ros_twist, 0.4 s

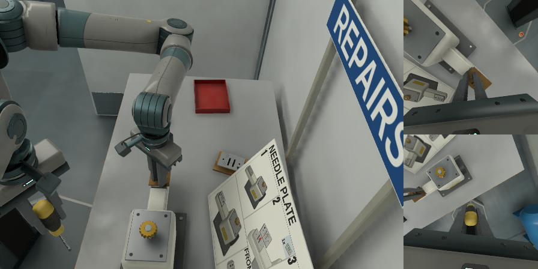R 397 -139 291, 0 0 -100, -42 -91 0, 29. L 511 109 122, 0 0 -100, -91 41 0, 15. Base. Camera 724 -343 870, -15 64 -75, 96 27 4

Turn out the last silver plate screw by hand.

right_twist: {linear: {x: 0.000, y: 0.000, z: 0.000}, angular: {x: 0.00, y: 0.00, z: 0.00}}
right_gripper: {position: 0.000}
left_twist: {linear: {x: -0.001, y: 0.000, z: 0.000}, angular: {x: -0.01, y: -0.01, z: -0.01}}
left_gripper: {position: 0.009}
cmd_vel: {linear: {x: 0.000, y: 0.000}, angular: {z: 0.000}}
